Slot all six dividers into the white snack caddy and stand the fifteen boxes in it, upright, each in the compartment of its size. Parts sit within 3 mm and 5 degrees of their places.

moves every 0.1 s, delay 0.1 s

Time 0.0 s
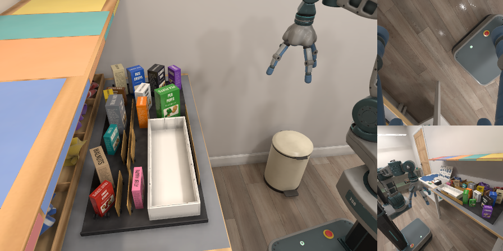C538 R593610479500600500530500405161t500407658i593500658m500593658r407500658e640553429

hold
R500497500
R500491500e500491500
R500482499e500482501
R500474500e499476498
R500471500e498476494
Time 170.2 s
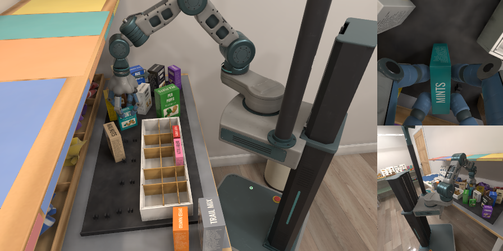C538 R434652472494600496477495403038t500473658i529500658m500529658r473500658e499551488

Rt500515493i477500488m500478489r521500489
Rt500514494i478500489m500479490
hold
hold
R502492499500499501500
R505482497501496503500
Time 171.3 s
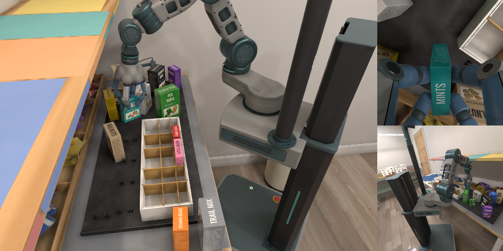C538 R443635464487599497496496400034t500475657i527500657m500527657r475500657e513543488

R528482454502487495500
R527488451502487494500
R527492450502487495500
R527494449501487496500
R528495450501487497500
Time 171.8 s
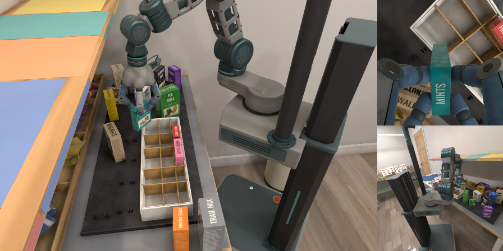C538 R459627437495600499522500402034t500475657i527500657m500527657r475500657e518539478

R527495451500486497500
R528495450500485498500
R527495450499485499500
R528496450499484499500
R528498451499484499500
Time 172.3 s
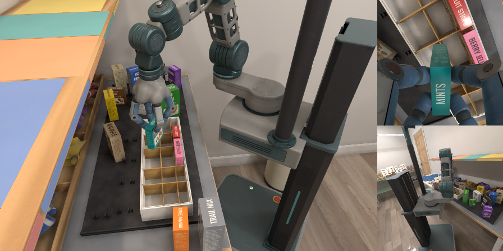C538 R473624411498600498547499412034t500475657i527500657m500527657r475500657e517539467

R528500451499483500500e499506476
R528504451498483500500t500513495m501480491e500507474
R527508453497483500500m501480491e499509473
R526514455497484499500m501480491
R524518459498486499500m501480491
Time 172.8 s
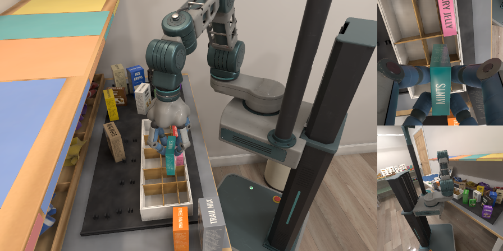C538 R486627388499600495569497428034t500475657i527500657m500527657r475500657e517542456

R519516469498489500500m502480491
R513511479498492500500m502480491
R506505490m502480491
Rm502480491
R500500500m502480491
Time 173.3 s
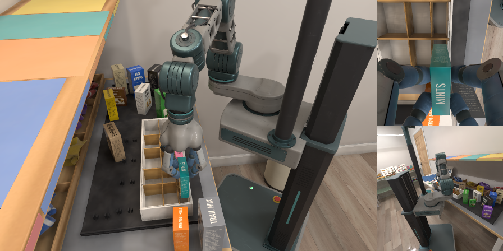C538 R493633376501600493579495439034t500475657i527500657m500527657r475500657e516546445

Rm502480491
Rm502480491
R500503501i478499490m502480491
R499510501500501499500i478499490m502480491r519499491
R499515501i478499490m502480491r519499491
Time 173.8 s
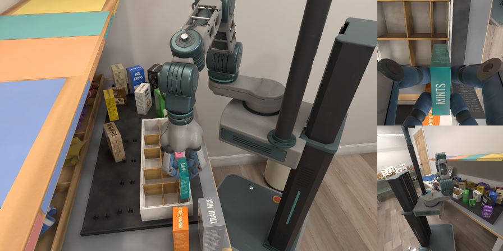C538 R494635376501600493579495438034t500475657i527500657m500527657r475500657e516546445

R499518500m502480491r519499491
R500522500m502480491r519499491
R500529501m502480491r519499491
R500528501m502480491r519499491
R500521501m502480491r519499491
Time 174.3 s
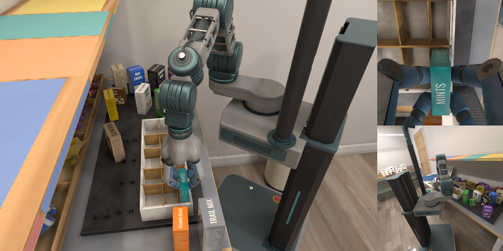C538 R493647376502600493578495438034t500475657i527500657m500527657r475500657e515550441

R500512500m502480491r519499491
R500505500m502480491r519499491
Ri478499490m502480491r519499491
Ri478499490m503480491r519499491
Ri478499490m503480491r519499491
Rt500509496i483499492m502485493r515499493
Rt500503499i494500498m501495498r505500498
R500499500t500499500i501500500m500501500r499500500
Rt500497500i503500500m500503500r497500500
Rt500495500i505500500m500505500r495500500
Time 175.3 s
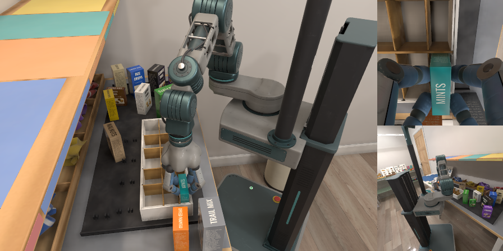C538 R493650376502600493578495438037t500473657i528500658m500529657r474500657e514551440

Rt500491500i509500500m500509500r490500500
Rt500490500i509500500m500509500r489500500
Rt500494500i505500500m500504500r494500500
Rt500499500i501500500
R500494501m500498500r501500500
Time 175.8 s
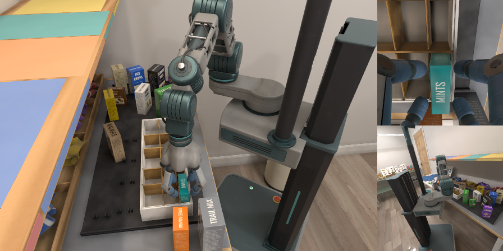C538 R493650376502600493578495438056t500463657i537500658m500538657r463500657e514551440

R500485501
R498477504500499500500i499500500
R496474509500498500500
R488476519501497500500
R479482533502496500500
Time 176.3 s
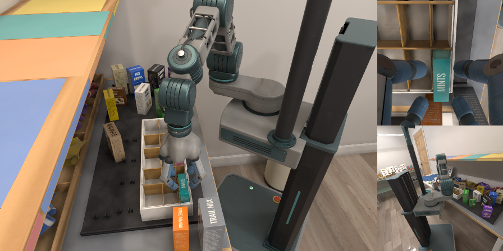C538 R492642378502600493579495439053t500464657i536500658m500536657r464500657e515547444

R471489546502495500500
R466494555503495500500
R464497558502496500500
R464500559502497500500
R464501560501497501500
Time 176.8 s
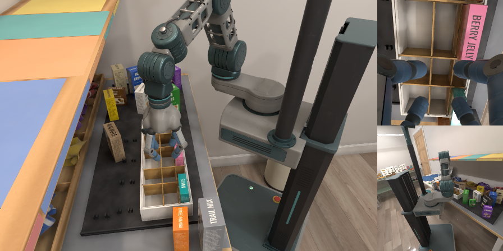C538 R478636402502600496584496445053t500464657i536500658m500536657r464500657e514543459

R465501560500497501500
R466501561500498502500
R466501562499499503500
R467501562499499504500e500504530
R467501561499500505500
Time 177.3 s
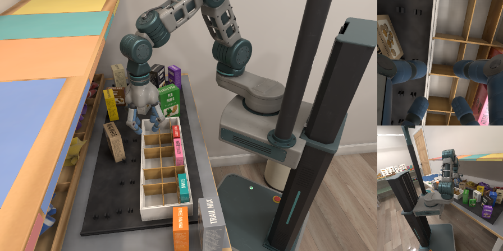C538 R458637437499600495586498449053t500464657i536500658m500536657r464500657e513542478

R468501561499500507500
R468500561499501508500
R468500562499502509500
R468499562499502509500
R468499561500503510500
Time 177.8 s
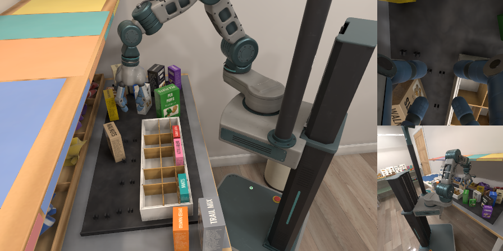C538 R441637469487599493585508448053t500464657i536500658m500536657r464500657e513544492

R467499561500505510500
R467500561500507510500
R466502560500509510500
R466506554501510509500
R466510547501512506500
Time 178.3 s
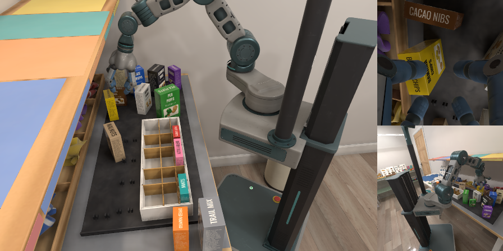C538 R423638500470595495577521439053t500464657i536500658m500536657r464500657e508548504

R469512535500511503500
R477512523499510501500
R486508512500507501500
hold
R498500500500501501500
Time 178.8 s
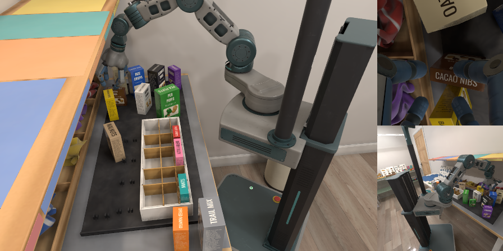C538 R411643515466594500566524428053t500464657i536500658m500536657r464500657e500554507

R500500499
hold
R500502499
R500511500
R500521500
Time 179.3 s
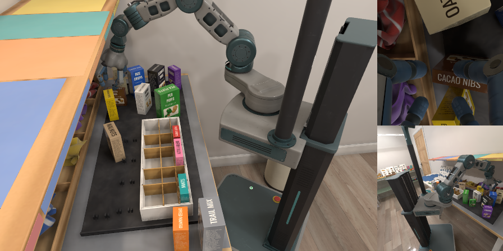C538 R411643514466594500565524428053t500464657i536500658m500536657r464500657e499555507

R499525500
R499521500
R500512500e498509502
Re501503501
R501500500
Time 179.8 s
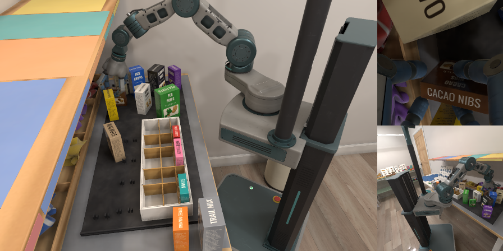C538 R411653514466594500565524428053t500464657i536500658m500536657r464500657e497559507

hold
hold
Rt500504500i495500500m500496500r504500500
hold
Rt500504500i495500500m500496500r504500500
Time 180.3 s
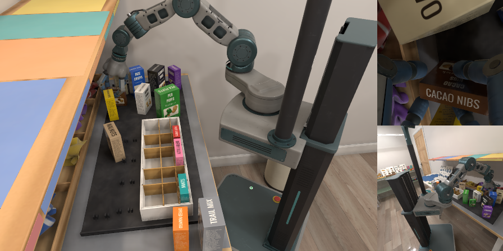C538 R411653514466594500565524428048t500467657i533500658m500534657r466500657e497559507

Rt500504500i495500500m500496500r504500500
Rt500504500i495500500m500496500r504500500
Rt500504500i495500500m500496500r504500500
Rt500504500i495500500m500496500r504500500
Rt500501500i498500499m500499500r501500500
Rt500505498i491500496m500492497r508500497
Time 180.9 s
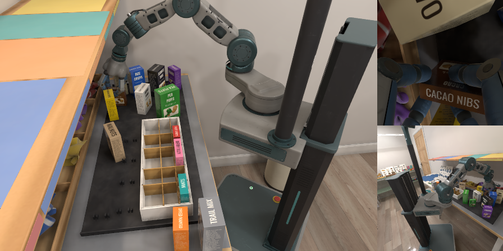C538 R411653514466594500565524428039t500472658i528500658m500530658r471500658e497559507

Rt500510496i483500492m500483493r516500493
Rt500513494i478500490m500478490r522500490
Rr520500491
Ri480500491
Ri481500491
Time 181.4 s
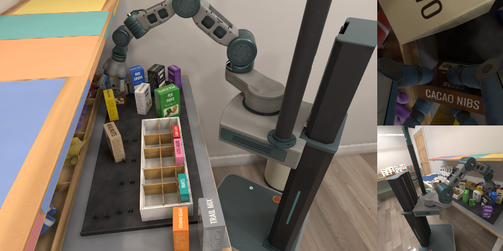C538 R411653514466594500565524428034t500474656i525500657m500527657r473500657e497559507

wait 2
R502490499500502501500
R504479498500504502500
R511465496500508504500
R519456493498513504500
R527448487495521503500
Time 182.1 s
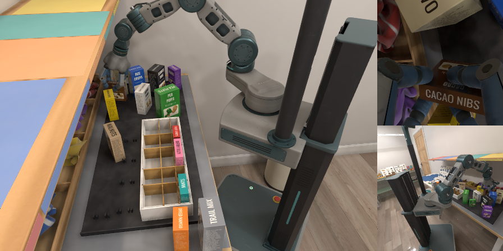C538 R414643513462592503558526423034t500474656i525500657m500527657r473500657e502554506

R532448482493526502500
R533455476492528499500
R533465472492529496500
R536479465493529494500
R542490458494530492500
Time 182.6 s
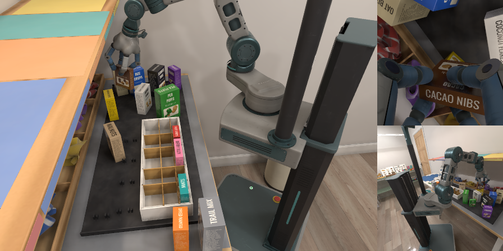C538 R430620502464593509515516402034t500474656i525500657m500527657r473500657e521540500

R547499455495530492500
R548505454497529493500
R549508454499527494500
R550509454500525494500
R551510456502523495500
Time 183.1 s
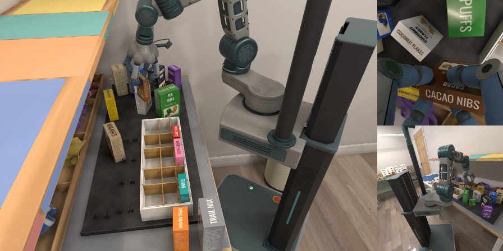C538 R457621477482597518463511408034t500474656i525500657m500527657r473500657e531535491

R550511459504520495500
R548511465506516496500e501503484
R544510471507513496500
R535508480506509497500
R523505486504505498500
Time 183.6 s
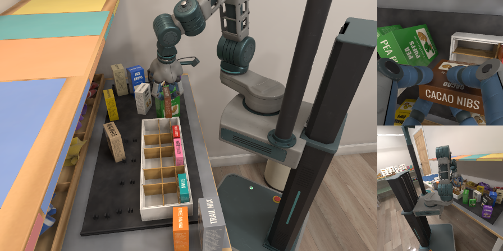C538 R480626461493595531440521423034t500475656i525500657m500527657r474500657e532535483

R511503493
R505501498501501499500
R501500500
hold
hold
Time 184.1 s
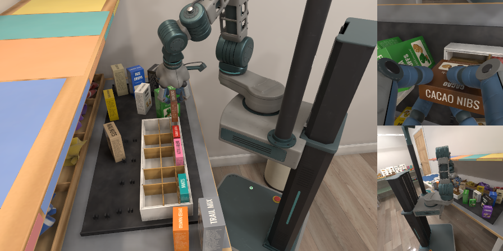C538 R483627459495594533439523424034t500475656i525500657m500527657r474500657e531535482

R500507500
R500515500499500500500
R500521500
R500521500
R500519500
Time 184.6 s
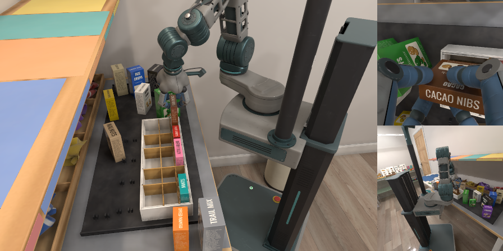C538 R483633460495594533439523424034t500475656i525500657m500527657r474500657e530536481

R500516500
R501518500
R501521500t500509496i481501491m500480490r519501491
R500524500
R500525500
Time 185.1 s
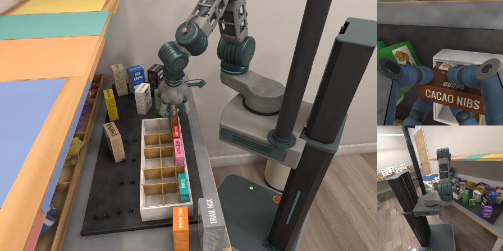C538 R483644459495594533439523424034t500474656i525500657m500527657r474500656e527538477

R500520500
R500513500
R500506500
hold
hold
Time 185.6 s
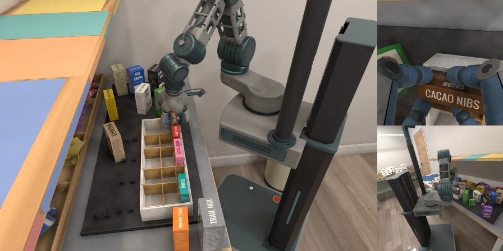C538 R483651459495594532439523424035t500474656i526500657m500527657r473500657e524541474

Rt500507497i486501494m500485493r514501494
Rt500502499i495500498m500495498r505500498
R500499500t500499500i501500500m500501500r499500500
Rt500497500i503500500m500503500r497500500
Rt500495500i505500500m500505500r495500500
Rt500492500i509500500m500507500r492500500
Rt500491501i510500500m500508500r492500500
Rt500495501i506500500m500504500r495500500
R500495499t500489501i513500501m500511501r489500501
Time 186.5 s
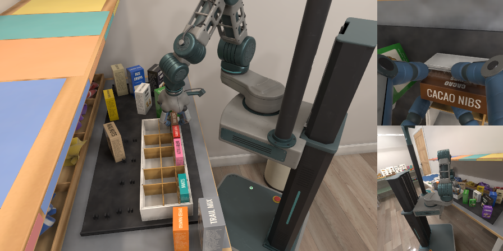C538 R483651459495594532439523424050t500465656i534500657m500535657r465500657e524541474

R501486495t500490500i511500500m500510500r490500500
R501478492i509500500
R501474491r495500500
R496473496498500499500t500499500m500502500
R489475505494501497500
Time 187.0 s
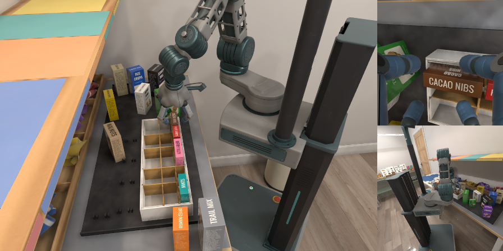C538 R484642456495595532439522424074t500454657i547500657m500546657r454500657e527538477

R480479518492502496500
R471482529491503496500
R466485535491504498500
R465488539492506499500
R466492541493509500500
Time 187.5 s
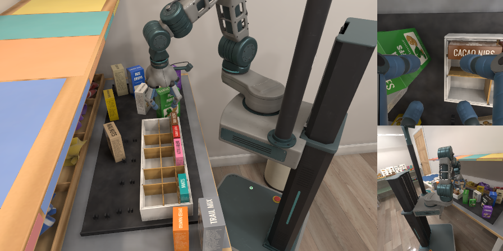C538 R471632468501598518436514424074t500453657i547500657m500546657r453500657e526537488

R466496542494511502500
R467501542494513503500
R468506543494514503500e484512519
R472511542495514502500
R478515542495513502500
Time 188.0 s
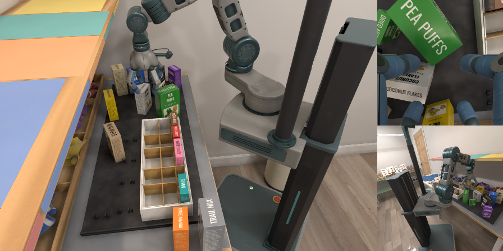C538 R454632490502600506421505439074t500453657i547500657m500546657r453500657e518542497

R484515535496510502500
R490512527497506502500
R495507515498503501500
R498503506
hold
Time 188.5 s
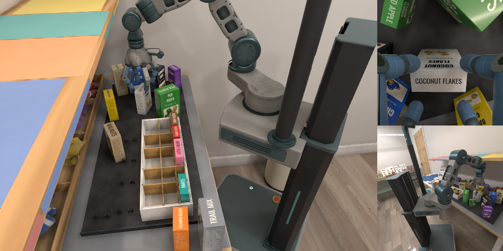C538 R448638504501600500414501449074t500453657i547500657m500546657r453500657e514545503

R500500500500500501500
hold
hold
R500508500
R500516500
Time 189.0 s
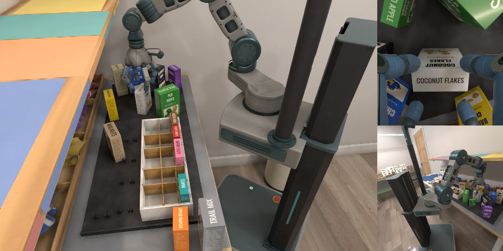C538 R447638504500600500414500449074t500453657i547500657m500546657r453500657e514545503

R500518500
R500514500
R500507500
R500503500
hold
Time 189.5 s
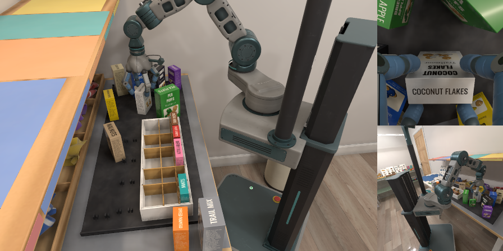C538 R447645504500600500414500449074t500453657i547500657m500546657r453500657e512547503

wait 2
Rt500504500i495500500m500496500r505500500
hold
Rt500504500m500495500
Rt500504500i495500500m500496500r505500500
Rt500504500i495500500m500496500r504500500
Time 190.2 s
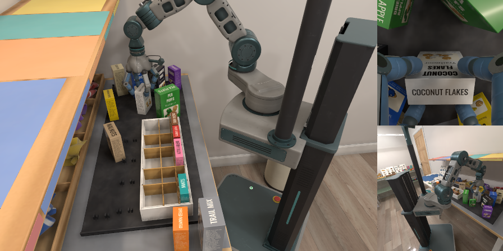C538 R447645504500600500414500449066t500457657i542500657m500542657r458500657e512547503

Rt500504500m500496500r504500500
Rt500504500i495500500m500496500r504500500
Rt500504500i500500501m500496500r501500500
Rt500502500i496500499m500496499r504500499
Rt500507498i487500496m500488496r512500496
Rt500512496i479500492m500480493r521500493
Rt500513495i478500491m500479492r521500492
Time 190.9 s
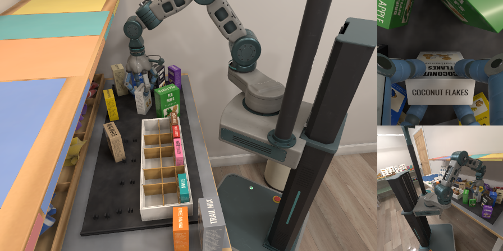C538 R447645504500600500414500449056t500463657i537500657m500537657r463500657e512547503

Ri479500492r520500493
Rm500481493
Ri480500493
R500498499
R501490497500498500500
R502480492500496500500
R504472480500492499500
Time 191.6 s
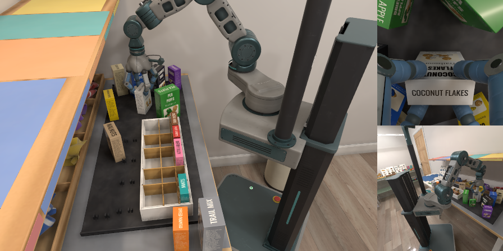C538 R448643503500600500415500448053t500464656i536500657m500536657r464500657e513545502

R506469467500488499500
R508472456500486499500
R512476451500486499500
R516479449500488500500
R519481450500490500500
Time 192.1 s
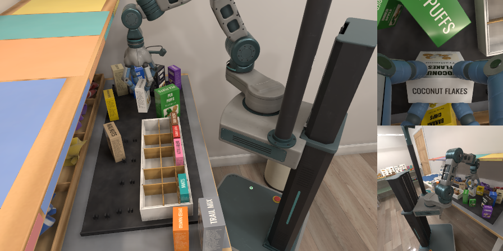C538 R452629483501600500428501431053t500465656i535500657m500536657r465500657e520540495

R525483453500492500500
R531485456500494500500
R536487461499496499500
R536488467499496499500
R529492476
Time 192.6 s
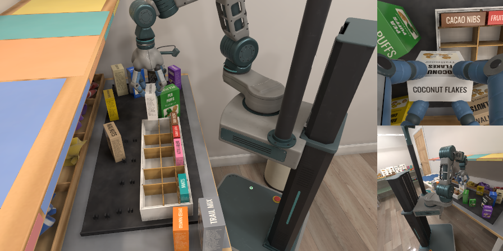C538 R467621460500600500436500423053t500465656i535500657m500536657r465500657e530536491

R521495484500498500500
R511497492
R504498497
hold
hold
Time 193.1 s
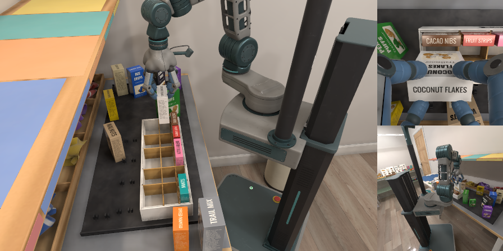C538 R474619454499600501438500421053t500465656i535500657m500536657r465500657e533535491

R499509500499499499500
R499518500
R499522501
R500520500
R501520500
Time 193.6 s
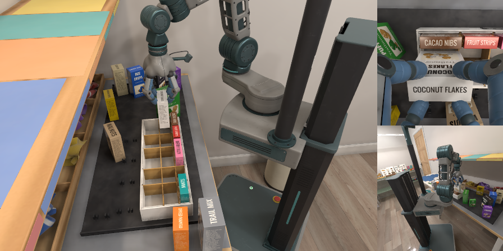C538 R474626454501600500439500421053t500465656i535500657m500536657r465500657e531535490

R500521500
R500525500
R500528500e491507495
R501525501e491507495
R500517501e494505497
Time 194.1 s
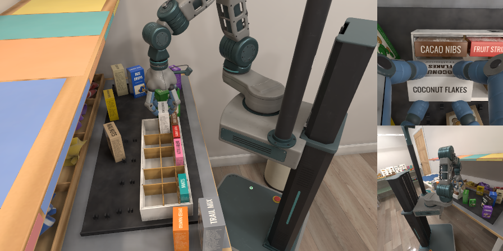C538 R474638454501600500439500421053t500465656i535500657m500536657r465500657e527537488

R500508500e496502498
Re500501499
hold
hold
hold
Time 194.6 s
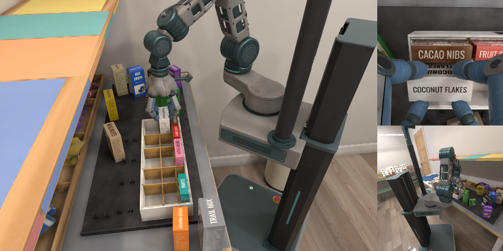C538 R474642454501600500439500421054t500464656i536500657m500537657r464500657e526539487

Rt500505499i490500497m500490497r510500497
Rt500500501i501500500m500500499r501500500
Rt500498500i502500500m500502500r498500500
Rt500496500i504500500m500504500r496500500
Rt500492500i508500500m500507500r492500500
Rt500491500i509500500m500508500r491500500
Rt500492500i508500500m500507500
Rt500498501i503500501m500503501r497500501
R500496500
